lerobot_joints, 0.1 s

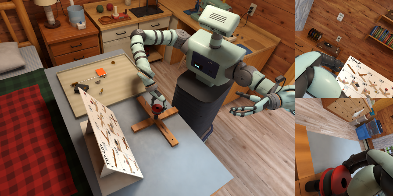R joints 108 50 -88 89 143 -53 -49, 548 1 105, 25 10 -96, -26 96 4, 42, tips 13 10 104, 20 65 105, 5 65 105. L joints 20 90 31 109 128 -55 89, 491 312 381, 27 -93 -24, -96 -28 1, 81, tips 13 10 103, 18 -89 104, 3 -89 105. Torso joints 179. Base. Camera 1104 385 913, -52 -43 -74, -69 72 7
{"right_j1.pos": 108.2, "right_j2.pos": 49.8, "right_j3.pos": -88.1, "right_j4.pos": 88.6, "right_j5.pos": 143.1, "right_j6.pos": -53.1, "right_j7.pos": -48.6, "right_grip.pos": 52, "right_thumb_x.pos": 12.9, "right_thumb_y.pos": 10.5, "right_thumb_z.pos": 104.4, "right_index_x.pos": 20.2, "right_index_y.pos": 65.4, "right_index_z.pos": 105.5, "right_middle_x.pos": 5.1, "right_middle_y.pos": 64.6, "right_middle_z.pos": 105.4, "left_j1.pos": 19.7, "left_j2.pos": 90.5, "left_j3.pos": 30.6, "left_j4.pos": 108.8, "left_j5.pos": 127.7, "left_j6.pos": -54.8, "left_j7.pos": 89.1, "left_grip.pos": 100, "left_thumb_x.pos": 12.7, "left_thumb_y.pos": 10.3, "left_thumb_z.pos": 103.3, "left_index_x.pos": 17.8, "left_index_y.pos": -89.0, "left_index_z.pos": 104.3, "left_middle_x.pos": 3.4, "left_middle_y.pos": -89.5, "left_middle_z.pos": 105.3, "t1.pos": 178.9, "forward.pos": 0.0, "left.pos": 0.0, "turn_left.pos": 0.0}

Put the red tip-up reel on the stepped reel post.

{"right_j1.pos": 107.9, "right_j2.pos": 49.9, "right_j3.pos": -88.1, "right_j4.pos": 88.7, "right_j5.pos": 142.8, "right_j6.pos": -52.8, "right_j7.pos": -48.7, "right_grip.pos": 34, "right_thumb_x.pos": 14.7, "right_thumb_y.pos": 25.8, "right_thumb_z.pos": 102.5, "right_index_x.pos": 19.3, "right_index_y.pos": 57.9, "right_index_z.pos": 104.6, "right_middle_x.pos": 5.1, "right_middle_y.pos": 55.7, "right_middle_z.pos": 103.3, "left_j1.pos": 19.7, "left_j2.pos": 90.5, "left_j3.pos": 30.6, "left_j4.pos": 108.9, "left_j5.pos": 127.7, "left_j6.pos": -54.8, "left_j7.pos": 89.1, "left_grip.pos": 100, "left_thumb_x.pos": 12.7, "left_thumb_y.pos": 10.2, "left_thumb_z.pos": 103.3, "left_index_x.pos": 17.8, "left_index_y.pos": -89.0, "left_index_z.pos": 104.3, "left_middle_x.pos": 3.4, "left_middle_y.pos": -89.4, "left_middle_z.pos": 105.3, "t1.pos": 178.9, "forward.pos": 0.0, "left.pos": 0.0, "turn_left.pos": 0.0}
